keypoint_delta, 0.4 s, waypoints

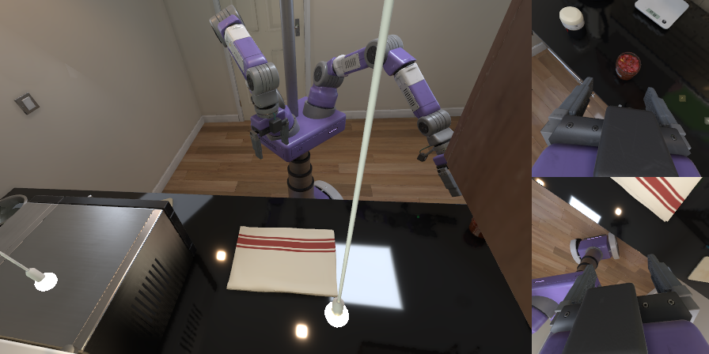R -43 490 667, 0 100 0, -81 0 -58, 94. L 554 644 566, 34 65 -68, -89 -1 -45, 94. Camera 754, -9 68 73, 99 13 0

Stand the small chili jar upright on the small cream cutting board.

R500500500 L493534468504478486506476483
